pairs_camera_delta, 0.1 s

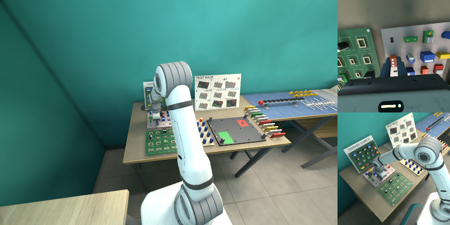R -88 77 854, 0 75 67, -11 -66 74, 15. Camera 1470, 0 -75 -67

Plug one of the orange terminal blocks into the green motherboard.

position x=+3 y=-16 z=-19 rotation rx=+0.0 ry=+2.6 rz=+2.3 grip=-15
